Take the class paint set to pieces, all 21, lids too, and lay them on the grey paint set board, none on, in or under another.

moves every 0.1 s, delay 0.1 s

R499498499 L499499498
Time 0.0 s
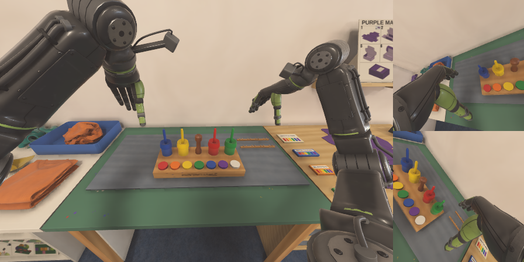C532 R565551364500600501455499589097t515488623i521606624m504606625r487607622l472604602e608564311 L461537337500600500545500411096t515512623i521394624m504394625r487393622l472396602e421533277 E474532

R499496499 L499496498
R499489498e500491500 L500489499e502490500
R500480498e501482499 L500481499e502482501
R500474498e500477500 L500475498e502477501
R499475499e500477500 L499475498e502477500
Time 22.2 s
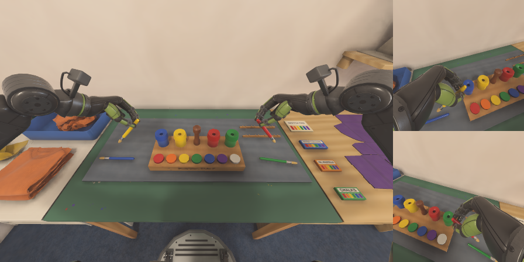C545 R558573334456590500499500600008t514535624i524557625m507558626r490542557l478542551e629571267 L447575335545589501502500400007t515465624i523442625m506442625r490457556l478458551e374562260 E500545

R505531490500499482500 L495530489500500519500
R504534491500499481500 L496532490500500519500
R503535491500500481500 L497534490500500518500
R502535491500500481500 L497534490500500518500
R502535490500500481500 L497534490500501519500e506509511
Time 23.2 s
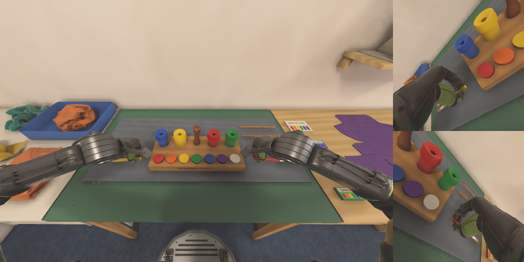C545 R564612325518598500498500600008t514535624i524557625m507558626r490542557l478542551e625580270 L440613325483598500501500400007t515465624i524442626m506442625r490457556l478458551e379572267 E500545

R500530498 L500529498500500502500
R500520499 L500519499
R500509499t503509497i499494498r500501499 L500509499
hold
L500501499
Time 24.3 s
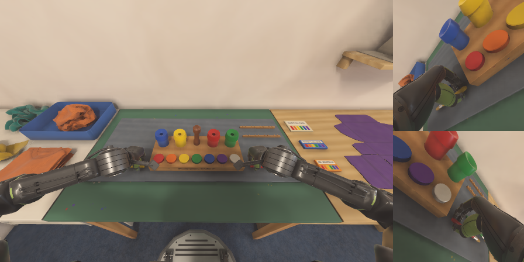C545 R564622326520598500499500600011t514533624i524559625m507559625r490543556l478542551e623585268 L440623326480598500502500400011t514467624i524441625m506441625r490457556l478458551e381577267 E500545

R500462509501507503500t500484500i500517500m500517500r500498503l501498503e496490517 L500462511t500516500i500483500m500483500r500501502l500501501
R501453512501508504500t500478500i500523500m500523500r500499503l500499503e494487522 L499454515t501526500i500474500m500474500r500502506l501502505
R501448513500509504500t501483500r500498506l500498505e492485526 L498453518500501496500t501528500i500472500m500472500r500500505l500501504
R499449512500511504500i499509500r500499504l500499503e491477529 L498457520499501491500r500501503l500501502
R493454512501514504500t500497500e487472533 L497468518499502487500r500500502l500500502
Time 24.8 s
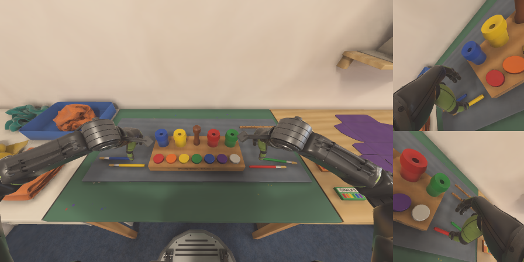C545 R564600331514599499513500599056t515512625i524582625m507583626r490541561l478540555e621580277 L440603333484599500501500400069t515496625i524411626m506411626r490459562l478460555e381572272 E500545

R487461512501516504500r500500502l501500502e485466534 L496481515499502486500
R481469511501518503500r500500502e484452533 L496488513499502486500r500500502
R476478510501521502500r500500502e479440532 L496491512499502485500r500500502l500500502
R472486510501523501500r500500502l500500502e473439530 L496493511499502484500r500500502e497498492
R468491510502525501500e463443529 L496495511498502483500e494499489
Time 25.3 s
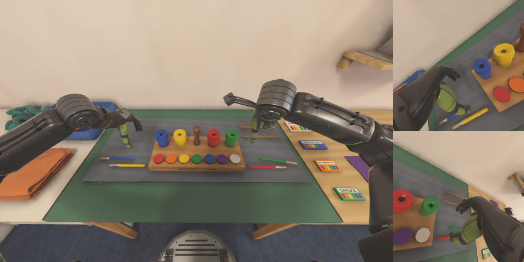C545 R553584338507600496550500587059t515510625i524583626m507584625r490541565l479539558e609551297 L439594342514599497496498400079t515501625i524407626m506407626r490459565l478460558e378567267 E500545

R465494509502528501500e453449527 L496495512499502482500r500501501l501500501
R463496509502529501500e447457524 L496496513499502482500
R462497509502529500500e443466520 L496499513499503482500l501501501
R462497509502529501500e441473516 L497499513499502481500
R462498509502529501500e442480511 L498500512499502481500
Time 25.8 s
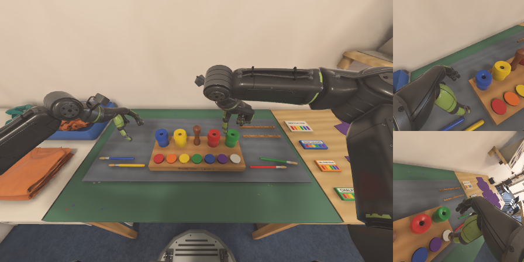C545 R533582343505600497587498548059t515510625i524583626m507584625r490541566l478539559e581530309 L438593349546589493490498401079t515501625i524407626m506407626r490460566l479461560e377568262 E500545

R463498509501529501500e441485507 L499502511498502482500
R463498509501529501500e441489503 L500505510498502482500
R463497509502529501500e440492499 L502507510499502481500
R464498509502529501500e438496495 L505511508498502481500
R465502508501528501500e436503491 L508518505498501482500
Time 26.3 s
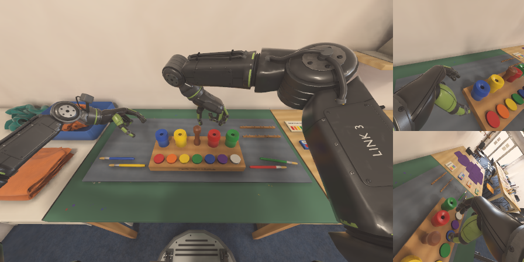C545 R512581348502600498600498495059t515510625i524583626m507584625r490541566l478539559e548524309 L439596354573567488485499401079t515501625i524407626m506407626r490460566l479461560e380576263 E500545

R468505507501526501500e436510488 L511523502498500484500
R478510505502518501500e455514491 L512523499498500487500
R489514502502509501500e479516498 L511518497499500491500
R498511500 L508510498499500495500
hold
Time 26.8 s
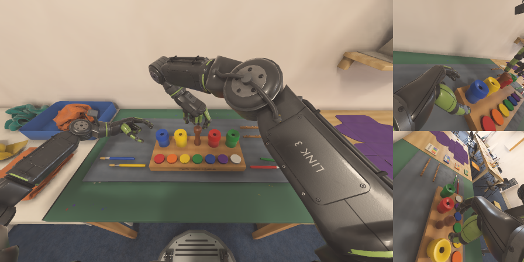C545 R502587351500600499594500467059t515510625i524583626m507584625r490541566l478539559e530530306 L445606355586550486484500401079t515501625i524407626m506407626r490460566l479461560e384586263 E500545

hold
hold
hold
hold
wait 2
R502499498
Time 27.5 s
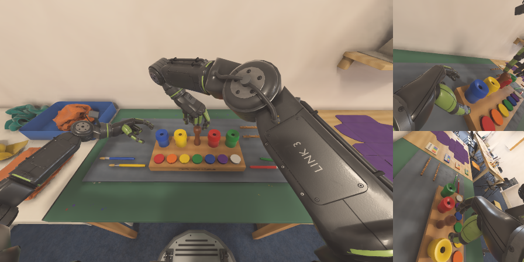C545 R502587351500600500595500468059t515510625i524583626m507584625r490541566l478539559e530530306 L444606355586549486484500401079t515501625i524407626m506407626r490460566l479461560e384586263 E500545

hold
hold
R505514500t500504500i500496500m500495500e504512505
R508525501t500511500i500488500m500488500e509520509
R507519501t500511500m500488500
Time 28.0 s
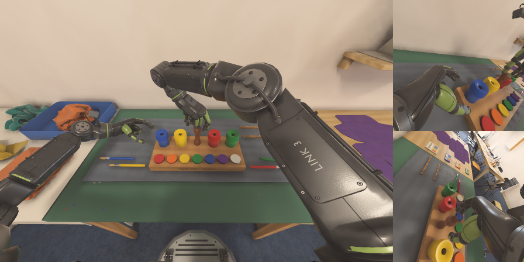C545 R503592351500600499595500468050t515514625i524578626m507578626r490541566l478539559e532534308 L445606355586549486484500401079t515501625i524407626m506407626r490460566l479461560e384586263 E500545

Rt500511500i500487500m500487500
R501499498t500510500i500487500m500487500
Rt500511500i500494500m500494500
Rt501506498i499496498m499497498
R500500499500499500500t502522492i498489495m499490494r500500498l501500498
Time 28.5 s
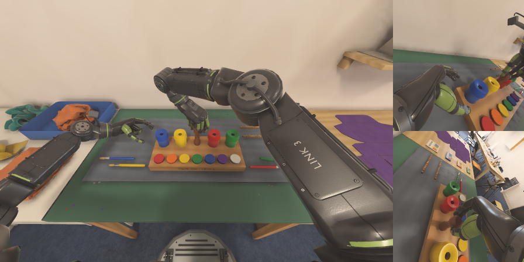C545 R504594351500600500595500468028t515524626i524567627m507567627r490541566l478539559e533534309 L444606355586549486484500401079t515501625i524407626m506407626r490460566l479461560e383585263 E500545

R501500499500490500500t504535485i497480493m499482491r500500497e505500502
R501499498500478501500t504538483i497478492m499481491l501500497e516498505
R502498499500463501500t503538483i497477492m499480491r500500497e528500508
R502498500500451501500r500500497l501500498e538506510
R501497501501445501500t497537483m501482492l500500498e542503508
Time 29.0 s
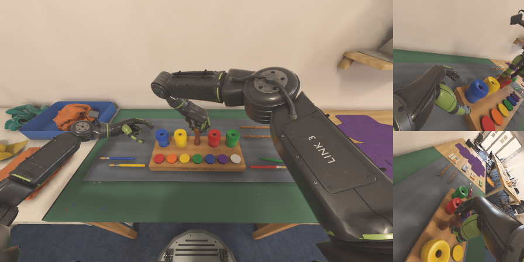C545 R504594351501600499598500519023t522527624i525567625m504563624r490541561l479539556e545535312 L445606355586549486484500401079t515501625i524407626m506407626r490460566l479461560e384586263 E500545

R501497501502444502500t495537483i496476491r500500497l500500498
R500497501501444501500
R500497500501444501500i495479492r500501497l500501498
R501497499501445501500
R501497499500445501500
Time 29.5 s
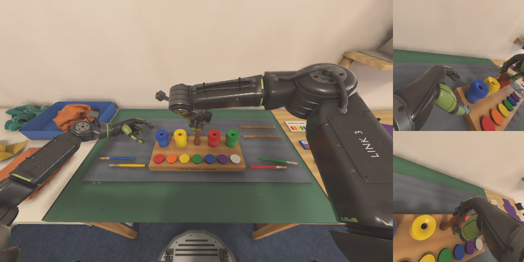C545 R504595351501600500533500594024t513526624i526564625m505565625r490541558l478540553e569533312 L444606355586549486484500401079t515501625i524407626m506407626r490460566l479461560e383586263 E500545

R501497499500445501500t505539483i495481493m500480491r500501499l500501499e549506490
R502497499500445501500
R502497499500451501500e536507489
R501497499500457501500i495480492r500501499l500501499e523496490
R501497500500461501500e514496493
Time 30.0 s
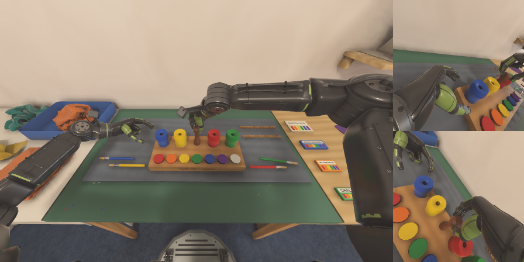C545 R503594351501600501449500586024t514526624i526565625m506566625r490542557l478541552e587535308 L444606355586549486484500401079t515501625i524407626m506407626r490460566l479461560e383586263 E500545

R502497500499462501500
R502497500499463501500
R502497500499463501500
R502497500499462501500
R502498500499460501500
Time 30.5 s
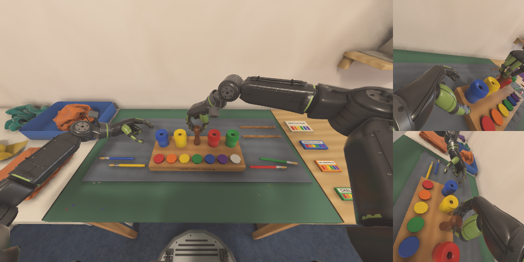C545 R503594351501600501403500525025t515526624i525565625m506566626r490543556l478542551e591544308 L444606355586549486484500401079t515501625i524407626m506407626r490460566l479461560e383586263 E500545

R502498500499456501500e473520513
R502498500499450500500
R502498500499445500500
R502499499498444500500
R501499499498448500500t504538483i496477491m499479490e432496508 Le501502501
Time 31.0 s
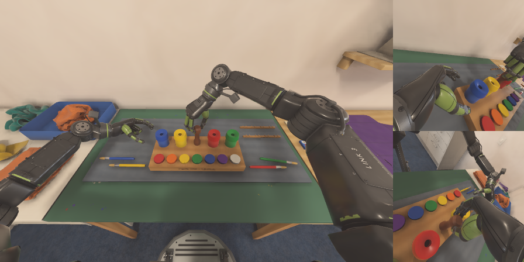C545 R503594352500600501417500445025t515527624i525566626m506566626r490543556l478542551e576552313 L444606355586549486484500401079t515501625i524407626m506407626r490460566l479461560e383586263 E500545

R501499499499456500500
R501499498499470500500
R502499498499486499500
hold
hold
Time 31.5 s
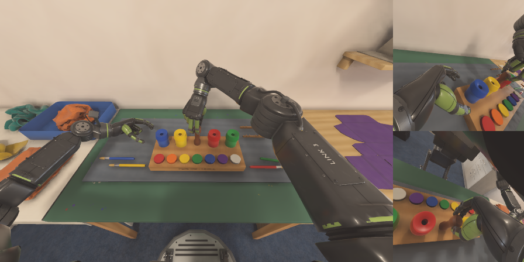C545 R503594352499600500459500409024t515527624i526565625m506566626r490543556l478542551e551550315 L444606355586549486484500401079t515501625i524407626m506407626r490460566l479461560e384586263 E500545

R502499498500503499500t503529489i495483494m500484493
R502499498500507499500t501510497i498494498m500494498
R502499498499515500500t500499500i500501500m500501500
R501499499499524500500t500497500i501503500m500503500
R501499499499537499500t501496500i501505500m500504500e545502497
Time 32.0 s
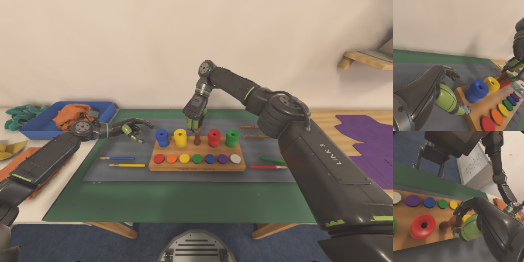C545 R504594352499600501441500419029t514525624i526568626m506569626r490543556l478542551e560551315 L444606355586549486484500401079t515501625i524407626m506407626r490460566l479461560e384586263 E500545

R502499499499549499500t501489500i500511499m500510499r500500503l501498502
R502498498499555500500t501492500i498510499m500511499r500499504l501497504e559496489
R501497497499556501500i497505500m500505500r500498507l500499504
R500498497499551501500t500500501i498500500r500499504l500499503e539481486
R499498497499546501500m500498500r499501503
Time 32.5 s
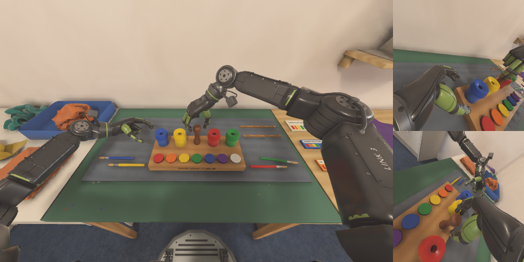C545 R503593352501600501400501500048t515516624i524578625m506578626r490541562l478540555e587546310 L444605355586549486484500401079t515501625i524407626m506407626r490460566l479461560e383586263 E500545

R499499498499542501500t500501500r500500502l500500502
R500500498499539501500m500499500r500500502l500500502e507469491
R501499498500536500500
R501499498500536500500r500499501l501500502
R500499498500536500500r500499501e490485500
